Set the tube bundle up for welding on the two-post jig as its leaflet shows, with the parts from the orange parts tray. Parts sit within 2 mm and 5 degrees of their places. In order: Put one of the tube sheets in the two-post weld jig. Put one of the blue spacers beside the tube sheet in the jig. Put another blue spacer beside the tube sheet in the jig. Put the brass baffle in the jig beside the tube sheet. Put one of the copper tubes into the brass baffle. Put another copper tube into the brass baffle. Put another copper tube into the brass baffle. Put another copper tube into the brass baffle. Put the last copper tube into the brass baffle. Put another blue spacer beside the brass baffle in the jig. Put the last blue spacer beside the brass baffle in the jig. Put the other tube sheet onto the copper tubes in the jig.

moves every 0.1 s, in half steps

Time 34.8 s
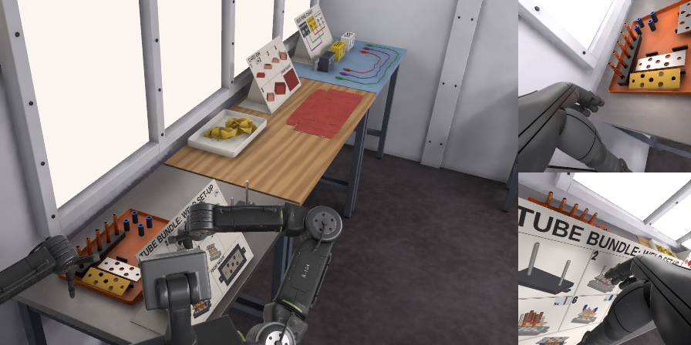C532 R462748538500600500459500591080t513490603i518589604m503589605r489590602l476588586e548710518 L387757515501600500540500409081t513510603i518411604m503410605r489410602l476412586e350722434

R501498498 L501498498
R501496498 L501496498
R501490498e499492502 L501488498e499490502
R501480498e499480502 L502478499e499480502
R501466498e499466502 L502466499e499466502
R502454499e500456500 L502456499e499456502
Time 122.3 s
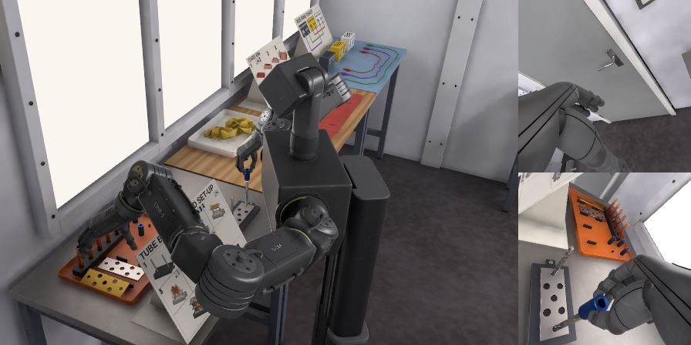C532 R501761666501600496409499459012t513525605i520550606m505549605r491536547l481535543e567672644 L428694477500600500599500511081t513510603i518411604m503410605r489410602l476412586e494659416

Rm500499500l501500501
Ri499493498
hold
R503500500
R504504502497500500500
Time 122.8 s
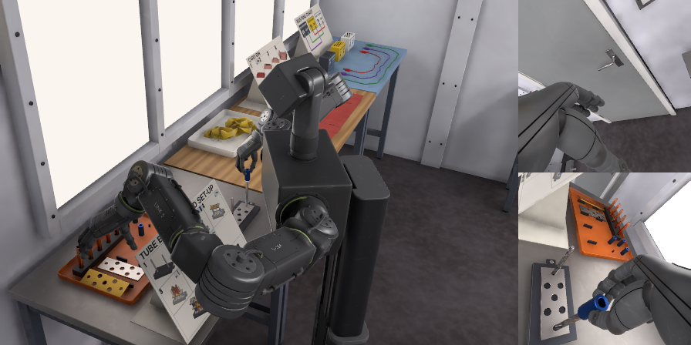C532 R501761666501600496409499459012t512525604i520550606m505549605r491536548l482535544e567672644 L428694477500600500599500511081t513510603i518411604m503410605r489410602l476412586e494659416

R504508502
R504510502
R503512500497500500500
R503514500
R501514499
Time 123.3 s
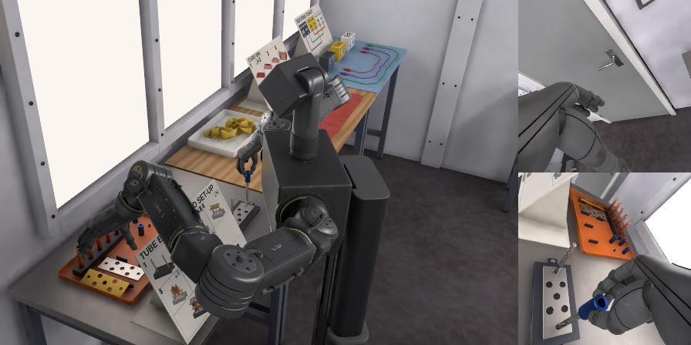C532 R502764666501600494409498459012t512525604i520550606m505549605r491536548l482535544e566674645 L428694477500600500599500511081t513510603i518411604m503410605r489410602l476412586e494659416

R501514499
R501514499
R503514497
R503514497
R503514497
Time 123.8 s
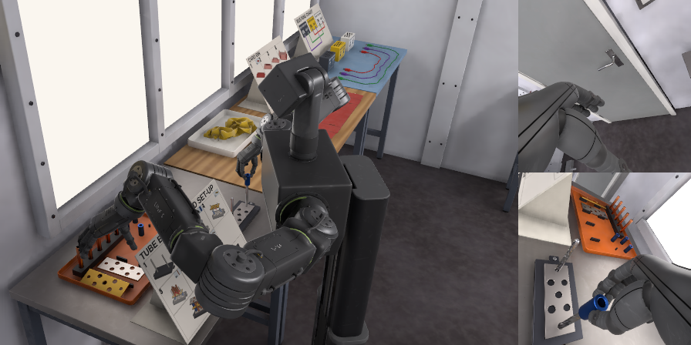C532 R502767666501600494409498459012t512525604i520550606m505549605r491536548l482535544e566677645 L428694477500600500599500511081t513510603i518411604m503410605r489410602l476412586e494659416

R501510499
R501506499
hold
hold
Rt503507498r500500501
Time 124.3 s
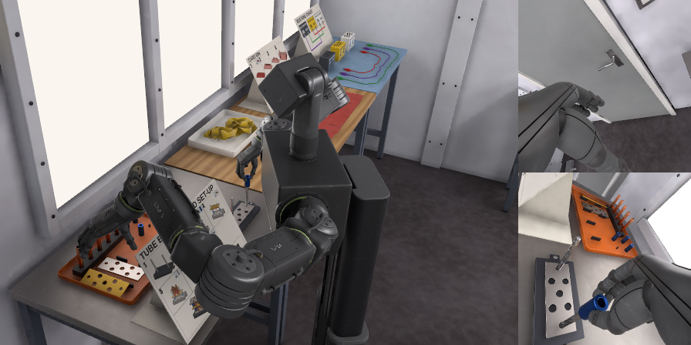C532 R502768666501600494409498459012t512525604i520550606m505549605r491536548l482535544e565678646 L428694477500600500599500511081t513510603i518411604m503410605r489410602l476412586e494659416

hold
hold
R503506500
R503514500
R504526499
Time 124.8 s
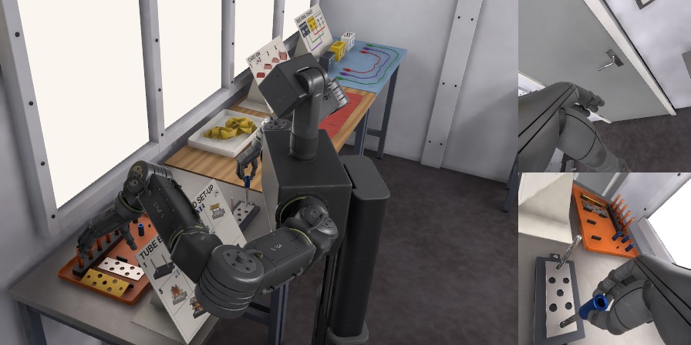C532 R502770666501600494409498459012t513525604i520550606m505549605r491536549l482535544e565678646 L428694477500600500599500511081t513510603i518411604m503410605r489410602l476412586e494659416

R504534499
R503540500
R503542500t501508498i499492497m500498499r500500499
R501542499t501509498l500500499
R501542499t501510498i498491497m499497499
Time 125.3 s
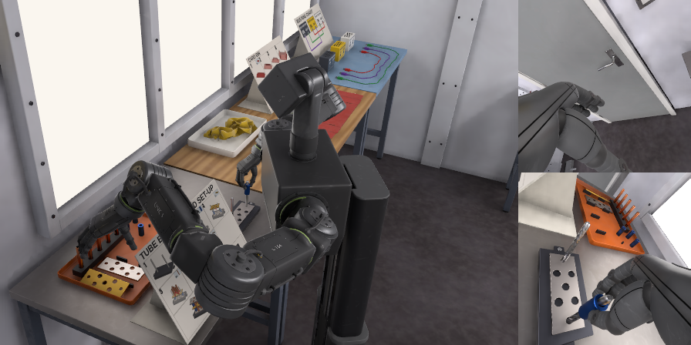C532 R502778667501600494409498459012t513525604i521550606m505549605r491536548l482535543e564684647 L428694477500600500599500511081t513510603i518411604m503410605r489410602l476412586e494659416

R501542499r500500499
R501542499e499542499
R501534499t502507498i499493497m500499499
R501524499
hold
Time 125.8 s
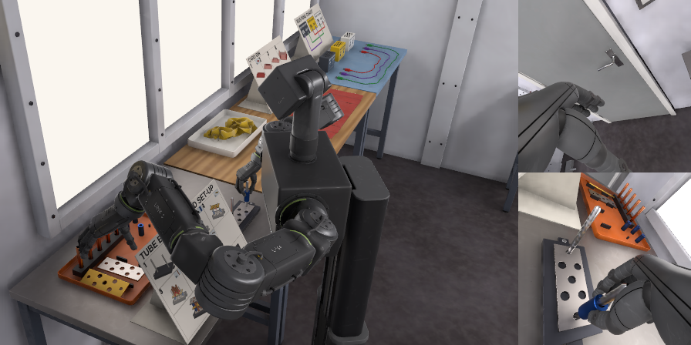C532 R502785667501600494409498459012t513524605i521550605m505549605r491536547l482535543e563691647 L428694477500600500599500511081t513510603i518411604m503410605r489410602l476412586e494660416

Rt501508498i498493498r500500501l500500501
hold
hold
Rt501506499i499495498m500499500
Rt500502500i500498500m500499500
Rt500499500i500501500m500501500
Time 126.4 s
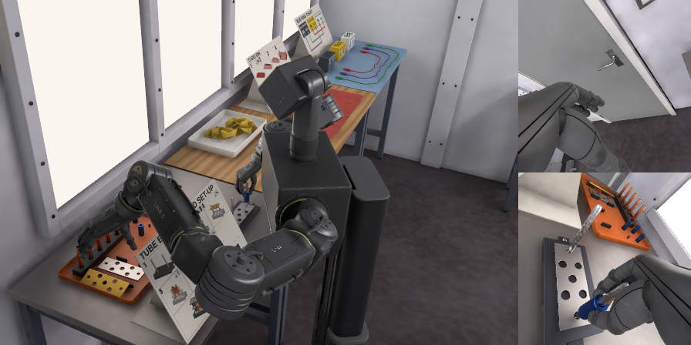C532 R502785667501600494409499459013t513524605i520550606m505549605r491536548l481535544e563692647 L428694477500600500599500511081t513510603i518411604m503410605r489410602l476412586e494660417

Rt500499500i500501500
Rt500498500i500502500m500502500
Rt500498500i500502500m500503500
Rt500495500i500507500m500508500r500499501
Rt500493500i500510499m500510500r500500502l500500502
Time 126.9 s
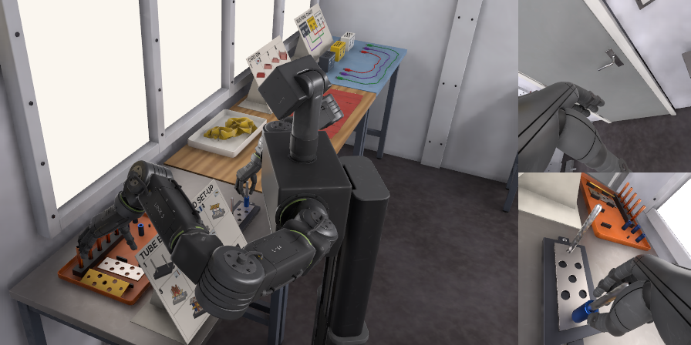C532 R502785667501600494409499459020t512521605i521554606m505553605r491536548l481535544e563692647 L428694477500600500599500511081t513510603i518411604m503410605r489410602l476412586e494660417

Rt500496499m500509500r500499505l501498504
Ri499504499r500499504l500499503
Rr500500503l500500502
Rr500500502l500500501
Rl500500501
Rr500499502l501499502
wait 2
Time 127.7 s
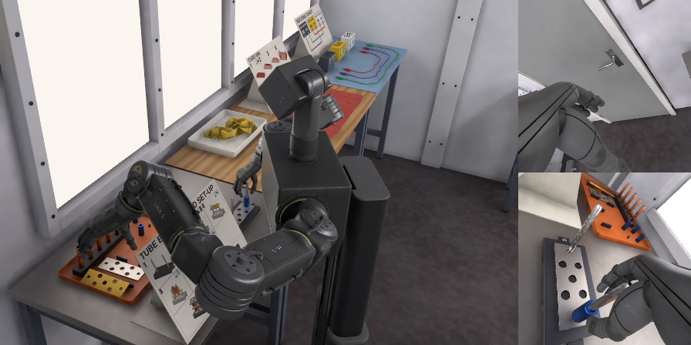C532 R502785667501600494409499459032t512517604i520561605m505562605r491534555l482533549e563692647 L428694477500600500599500511081t513510603i518411604m503410605r489410602l476412586e494660417

R501486499i500501500l500500501
R501470499t500499500m500501500
R503448497
R503432497i500501500
R503420497
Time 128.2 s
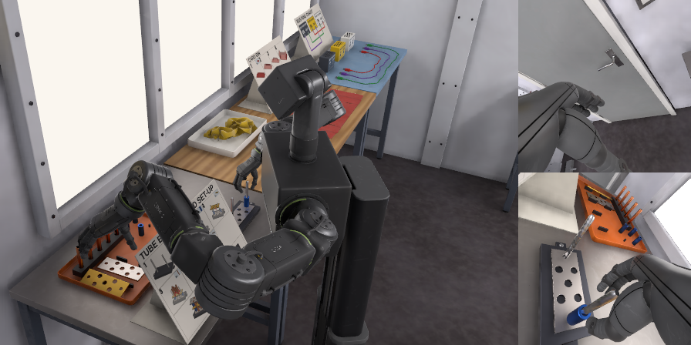C532 R502779667501600494409499459033t512517604i520562605m505563605r491534555l482533550e565687646 L428694477500600500599500511081t513510603i518411604m503410605r489410602l476412586e494660417

R501420499t500498500i500501500m500501500
R501434499
R500452497
R501472499
hold
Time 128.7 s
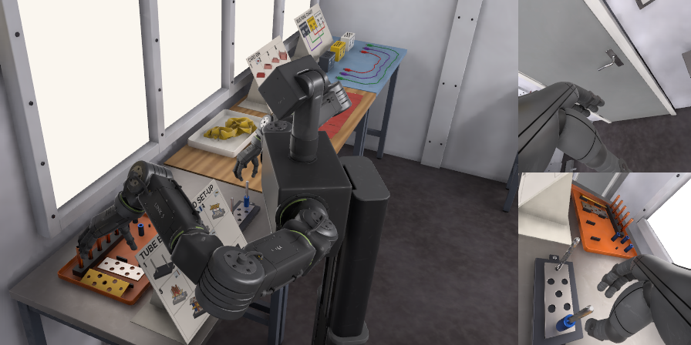C532 R502767666501600495409499459036t512515604i520563605m505563605r491534555l482533550e567680644 L428694477500600500599500511081t513510603i518411604m503410605r489410602l476412586e494660417

hold
hold
hold
R480498497501498501500
R455498496501494501500e468498522
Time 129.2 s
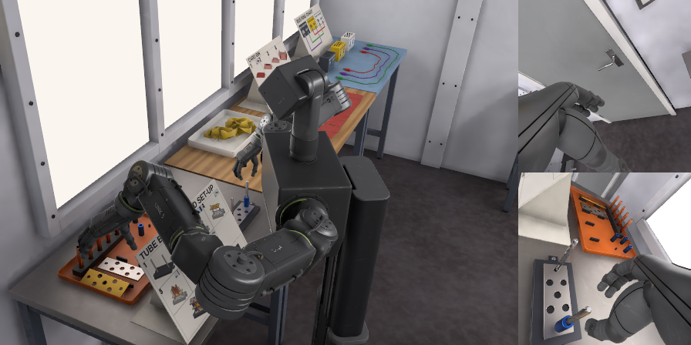C532 R500766666501600494409498458036t512515604i520563605m505563605r491534555l482533550e567679644 L428694477500600500599500511081t513510603i518411604m503410605r489410602l476412586e494660417

R420498494503490500500
R394498490504488502500
R375498484506486500500
R366496478506484503500
R366496469506484503500
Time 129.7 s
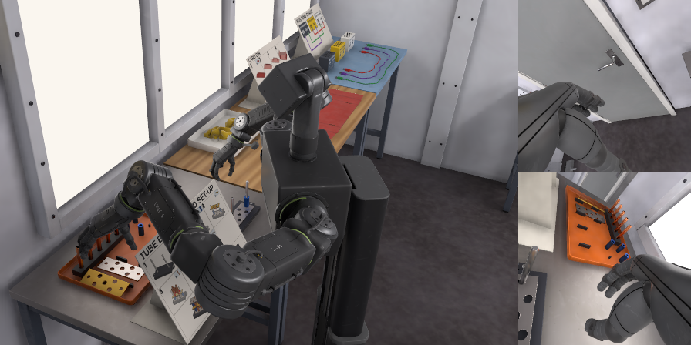C532 R481766665501600497413500451036t512515604i520563605m505564605r491534555l482533550e553680653 L428694477500600500599500511081t513510603i518411604m503410605r489410602l476412586e494660416

R370496461506484503500
R373498453506486503500
R376502444
R380508434
R385512428501498501500
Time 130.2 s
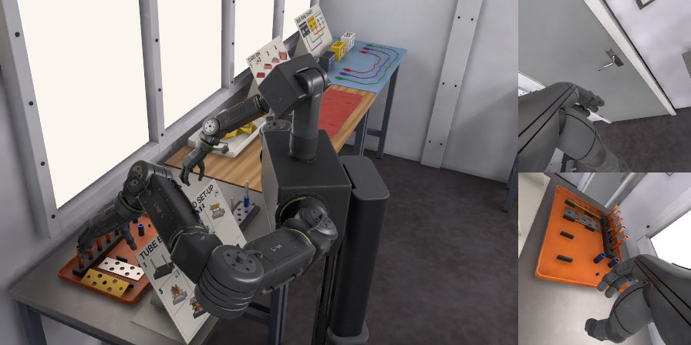C532 R452767655501600500417500444036t512515604i520563605m505564605r491534555l482533550e533682658 L428694477500600500599500511081t513510603i518411604m503410605r489410602l476412586e494660416

R389518421
R392522418
R395530415
R398538415
R399544414
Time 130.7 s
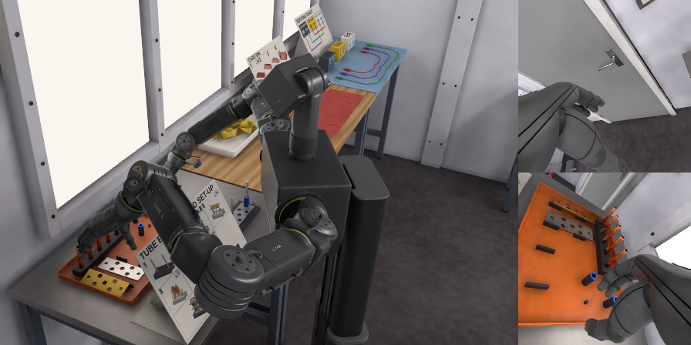C532 R430773639501600500418500443036t512515604i520563605m505564605r491534555l482533550e511687658 L428694477500600500599500511081t513510603i518411604m503410605r489410602l476412586e494660416

R402550419
R406562427
R414570438
R436566456
R461550473
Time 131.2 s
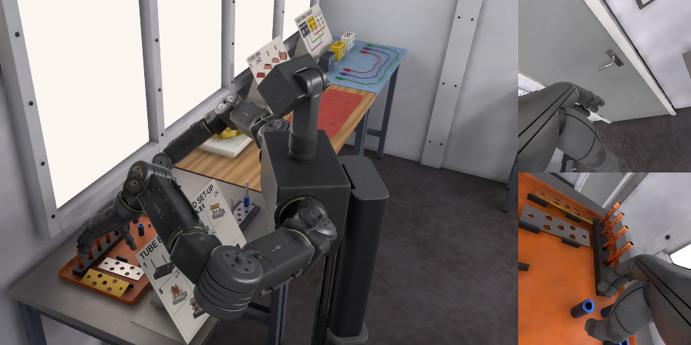C532 R414784626501600499418500443036t512515604i520563605m505564605r491534555l482533550e490696651 L428694477500600500599500511081t513510603i518411604m503410605r489410602l476412586e494660416

R483530488
hold
hold
hold
hold
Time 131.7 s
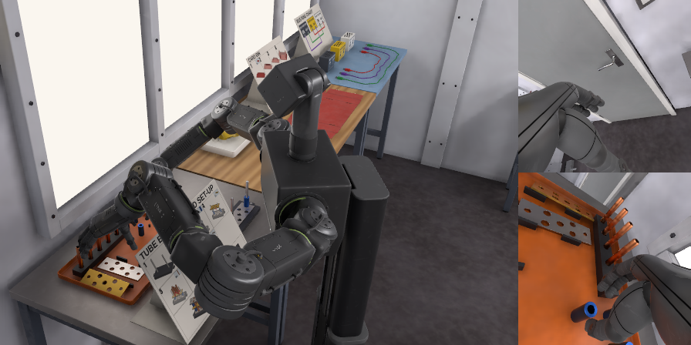C532 R412788625500600500418500443036t512515604i520563605m505564605r491534555l482533550e487699649 L428694477500600500599500511081t513510603i518411604m503410605r489410602l476412586e494660416

R501504499
R500510500t501505500i500498500m500498500r500500499l500500499
R500518500t500501500i500499500m500499500r501500500l501500500
R503522500t501504500i500498500m500498500r500500499
R503528500t500499500i500500501m501500500r500500501
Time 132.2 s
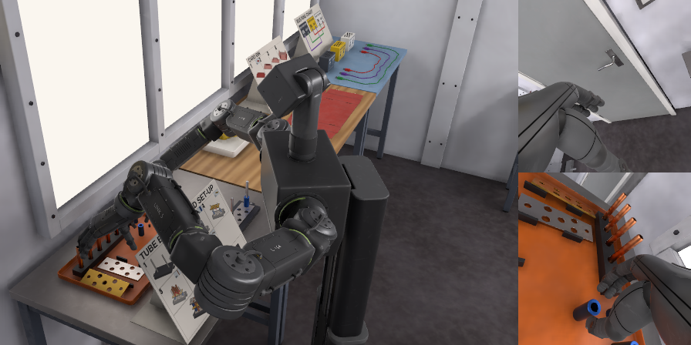C532 R411791625500600500418500443032t513518604i520562605m505562605r492534555l483533550e486700648 L428694477500600500599500511081t513510603i518411604m503410605r489410602l476412586e494660416

R503528500t500503500i500499500m500498500r499500500
R503522500t500499501m501500500r500500501
R501516499
Rm500501500
hold
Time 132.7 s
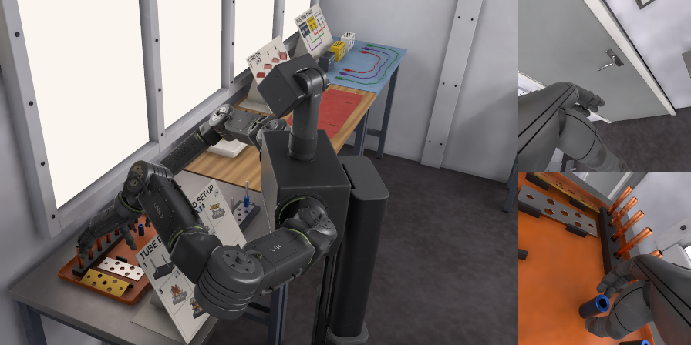C532 R411796625500600500418500443032t513517605i520561605m506562605r492534556l483533550e485704646 L428694477500600500599500511081t513510603i518411604m503410605r489410602l476412586e494660416

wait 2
Rt500506499i500496500m500495500
hold
Rt500506500
Ri500496500m500495500
Rt500503500i500496500m500495500
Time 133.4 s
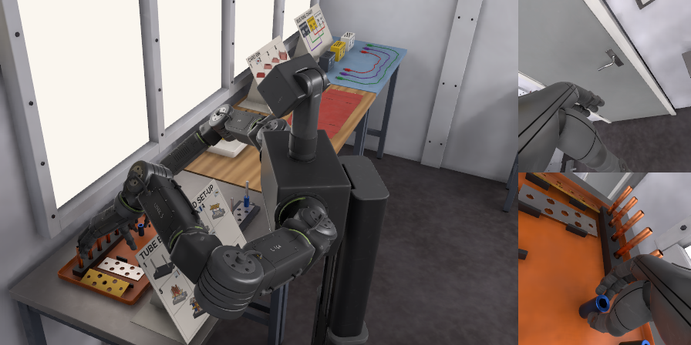C532 R411796625500600500418500443021t513523604i520557605m505557605r492534556l483533550e485704646 L428694477500600500599500511081t513510603i518411604m503410605r489410602l476412586e494660416

Rt500504500i500496500
Rt500504500i500496500m500495500
Rt500504500i500496500m500495500
Rt500499500i500501500m500495500
Rt500503499i500499500m500500499
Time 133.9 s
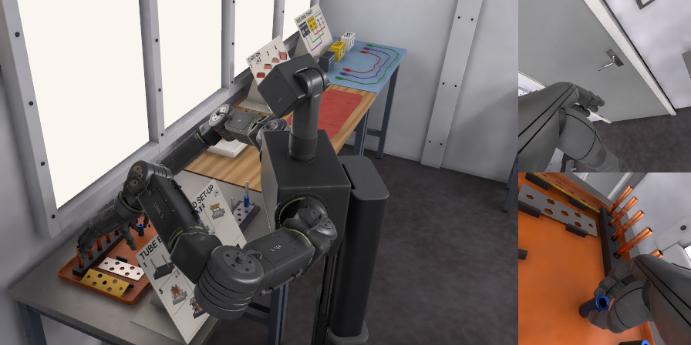C532 R411796625500600500418500443014t513525605i520553605m505550606r492534556l483533550e485704646 L428694477500600500599500511081t513510603i518411604m503410605r489410602l476412586e494660416

Rt501509498i500498499m500499499r500500498l500500499
Rt501512497i499495499m500498499l500500498
Rt501508498i499496499r500500497
Ri499495499m500496499l500500498
R503496500t501507498m500496498r500500498l500500498
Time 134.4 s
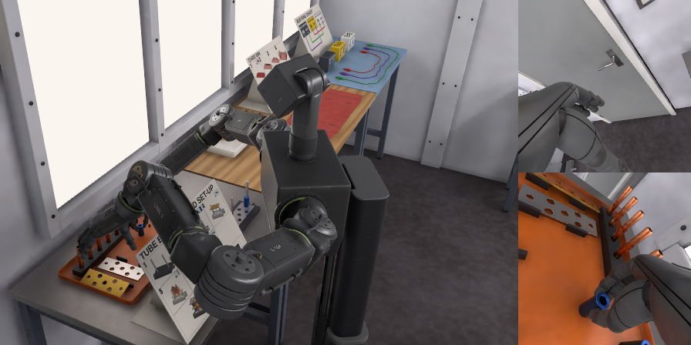C532 R411796625500600500418500443012t513527604i520553606m505551605r492534553l483533548e485704646 L428694477500600500599500511081t513510603i518411604m503410605r489410602l476412586e494660416

R503492500r500500498l500500498
R503486500r500500498l500500498
R501480499t501509498r500500498
R501478499r500500498l500501498
R503476497r500500498
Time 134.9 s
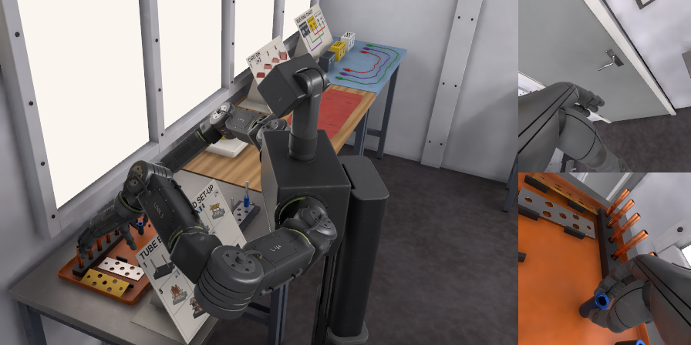C532 R411793626500600500418500443012t513527605i520553606m506550605r492534550l482533545e486702647 L428694477500600500599500511081t513510603i518411604m503410605r489410602l476412586e494660416

R504474499t501509497i499494498r500501498l500501498
R513468507
R522458518r500501499l500501499
R540442534
R558426547t501510497r500501499l500501499
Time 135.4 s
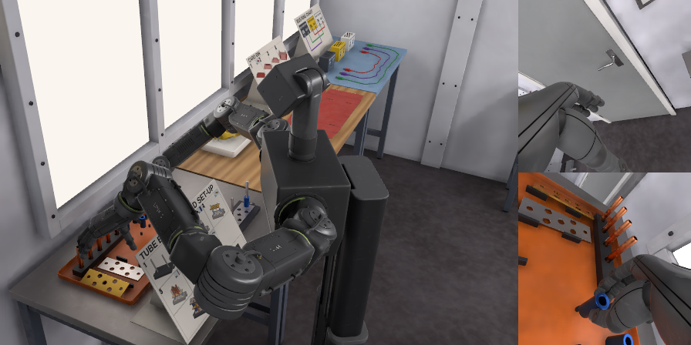C532 R413788627500600500417500444012t513527604i520553605m506550605r492535548l482535543e490697650 L428694477500600500599500511081t513510603i518411604m503410605r489410602l476412586e494660416

R573422557
R583424562
R590434566r499501499
R593442569
R596450572e596462517
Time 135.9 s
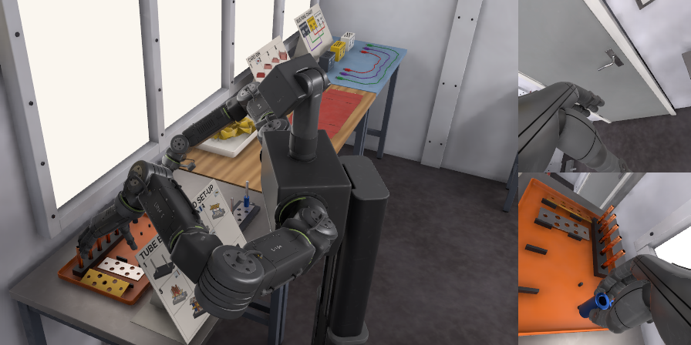C532 R429773640500600500417500444012t513527604i520553605m506550605r491536547l482535543e509687658 L428694477500600500599500511081t513510603i518411604m503410605r489410602l476412586e494660416

R596452572
R601454569
R606454562e602470500
R612458540
R617462516497500500500
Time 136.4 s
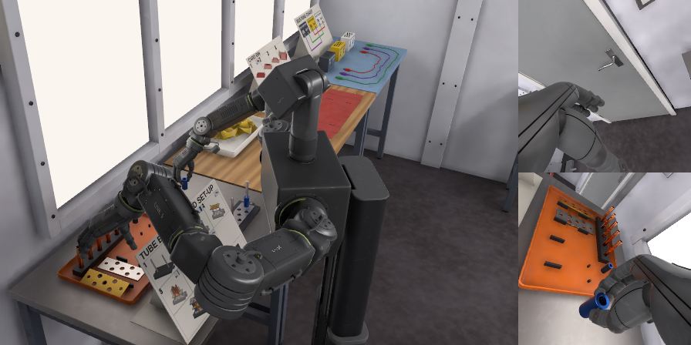C532 R449764654500600501417500444012t513527604i520553605m506550605r491536547l482535543e529680659 L428694477500600500599500511081t513510603i518411604m503410605r489410602l476412586e494660416

R619468486496500498500
R618472465494500497500
R617478449493500496500
R618482444492500497500
R618492441
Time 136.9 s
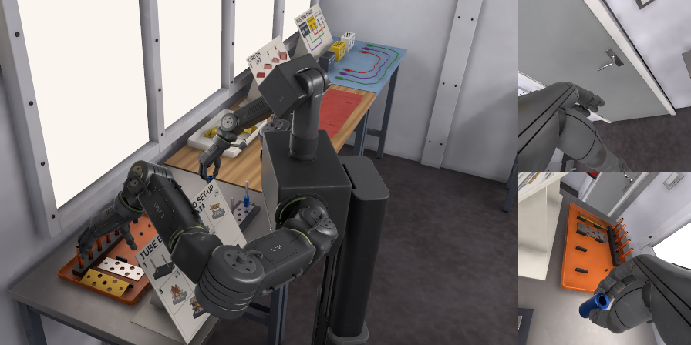C532 R472759648501600498417499444012t513527604i520553605m506550605r491536547l482535543e550673653 L428694477500600500599500511081t513510603i518411604m503410605r489410602l476412586e494660416

R612500441493498498500
R588510450
R559516463
R532514478
R514508489499500499500
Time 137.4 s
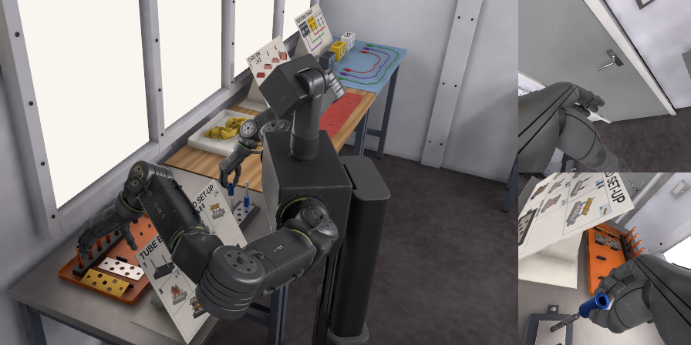C532 R488760639501600495418498443012t513527604i520553605m506550605r491536547l482535543e562671647 L428694476500600501599500511081t513510603i518411604m503410605r489410602l476412586e494660416

hold
hold
hold
hold
R504502502
R506504503501500501500
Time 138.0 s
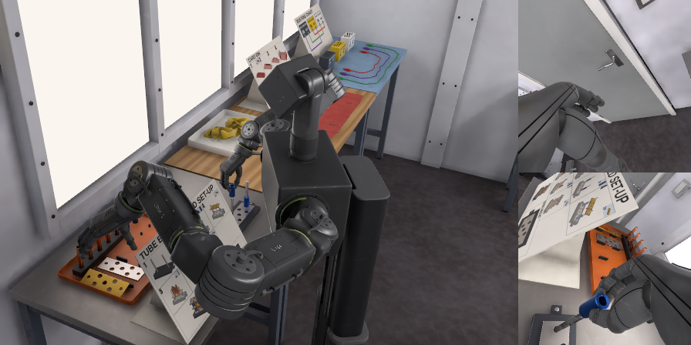C532 R489761639502600494417498444012t513527604i520553605m506550605r491536547l482535543e562671647 L428694477500600500599500511081t513510603i518411604m503410605r489410602l476412586e494660416

R504508504
R506510503501500504500
R506514503
R504514502
R503514500
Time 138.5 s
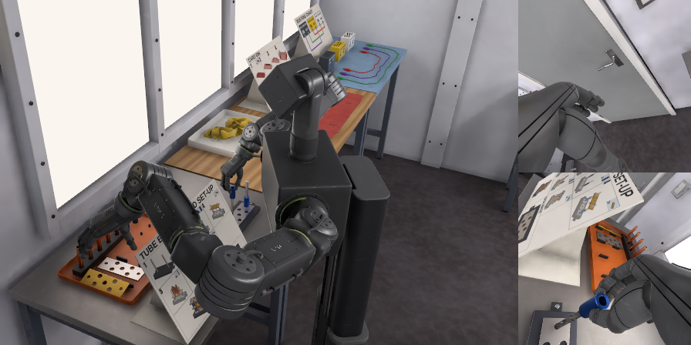C532 R489763640500600495418497443012t513527604i520553605m506550605r491536547l482535543e563673647 L428694477500600500599500511081t513510603i518411604m503410605r489410602l476412586e494660416

R503516500
R503516500
R501514499
R501514499
R501514499
